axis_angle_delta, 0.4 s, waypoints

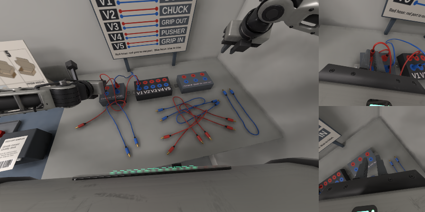R 510 -302 228, 55 -15 -82, -26 -97 0, 24. L 494 248 95, 82 -5 -56, -7 -100 0, 11. Base. Head -3 57. Camera 110 -4 463, 54 -3 -84, -6 -100 0

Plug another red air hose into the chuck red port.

right position: 0.0 0.0 0.0
left position: 0.0 0.1 -0.5; rotation: 0.40 0.16 -0.90 0.1; gripper: 0.0
base: 0.0 0.0 0.0
head: 0.1 -0.1
